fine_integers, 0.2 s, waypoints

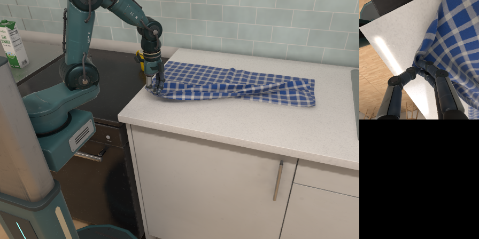R 382 -210 123, 0 -1 -100, 95 -30 1, 0, tips 0 -4 122, 10 4 124, -10 2 123. Camera -503 -665 699, 75 31 -58, 36 -93 -4
38231,-21047,12313,25297,18503,-8,0,0,-381,12173,967,364,12378,-967,167,12273

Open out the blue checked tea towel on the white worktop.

33808,-17334,10298,27444,15268,-59,0,0,2252,10305,967,-2085,10876,-967,-1770,10951
